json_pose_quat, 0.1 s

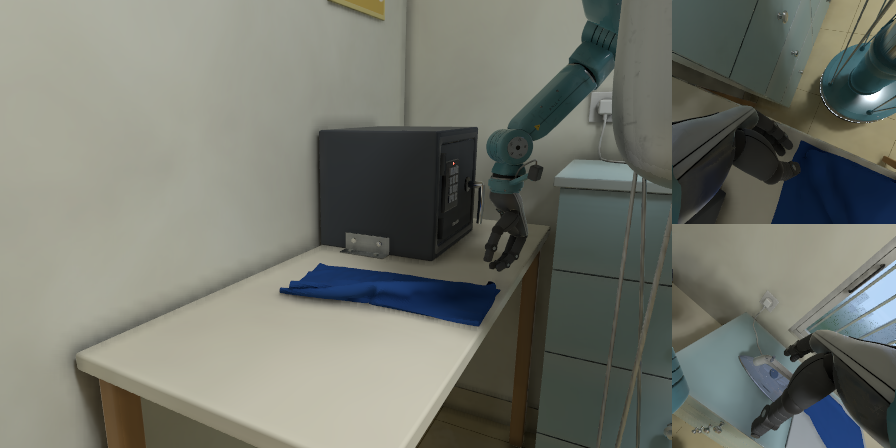R 403 76 1275, 0 0 -100, 100 0 0, 96, tips 15 -12 123, 21 106 124, 4 106 125. L 174 370 807, -55 28 -79, -71 34 62, 20, tips 15 -29 125, 21 -64 125, 4 -65 125. Camera -757 176 1091, 84 50 -23, 51 -86 -1
{"right": {"position": [0.403, 0.076, 1.275], "rotation": [0.001, 0.707, 0.707, 0.001], "gripper": 0.096, "thumb": [0.015, -0.012, 0.123], "index": [0.021, 0.106, 0.124], "middle": [0.004, 0.106, 0.125]}, "left": {"position": [0.174, 0.370, 0.807], "rotation": [0.171, 0.500, -0.802, -0.279], "gripper": 0.020, "thumb": [0.015, -0.029, 0.125], "index": [0.021, -0.064, 0.125], "middle": [0.004, -0.065, 0.125]}}

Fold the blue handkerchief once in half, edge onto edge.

{"left": {"position": [0.177, 0.383, 0.840], "rotation": [0.171, 0.561, -0.773, -0.243], "thumb": [0.015, -0.029, 0.124]}}
